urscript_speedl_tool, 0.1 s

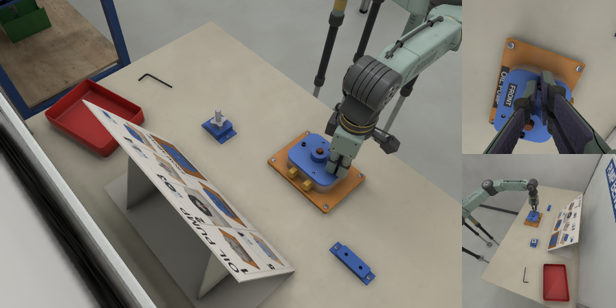R 224 693 449, 0 100 0, -51 0 -86, 4. Base. Camera 766, -1 82 57, 100 1 0

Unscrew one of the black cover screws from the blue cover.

speedl(in_tool([-0.003, -0.002, 0.000, -0.01, 0.01, -2.15]), a=5)
rq_move(254)
set_base([0.000, 0.000, 0.00])
